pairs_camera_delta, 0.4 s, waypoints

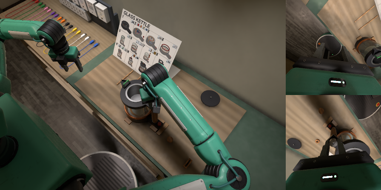R 52 43 787, 6 50 86, -98 21 -5, 27. L -321 -122 842, 6 51 86, 99 4 -10, 59. Base. Camera 916, -6 -51 -86

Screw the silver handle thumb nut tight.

R: position x=+0 y=+0 z=+0 rotation rx=+2.4 ry=+19.1 rz=+31.7 grip=-4 | L: position x=+0 y=+0 z=+0 | base forward=+0 left=+0 turn_left=+0.0
